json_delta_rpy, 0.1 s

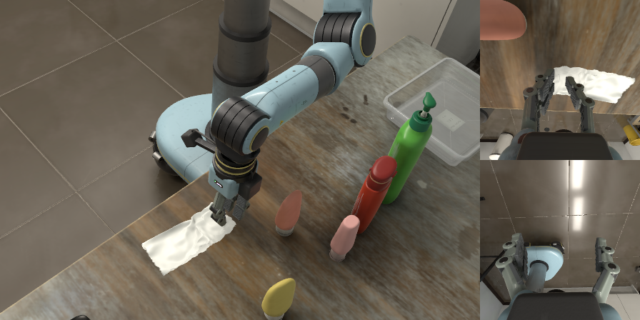R 628 -241 758, 0 0 -100, 0 -100 0, 104. L 493 452 788, 3 -1 -100, 100 7 3, 20. Camera 877 803 1576, -48 -42 -77, -72 69 7

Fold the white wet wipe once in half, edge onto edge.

{"left": {"position": {"x": 4.7, "y": -3.6, "z": 10.4}, "rotation": {"roll": -0.2, "pitch": 0.5, "yaw": -0.9}, "grip": 0.52}}
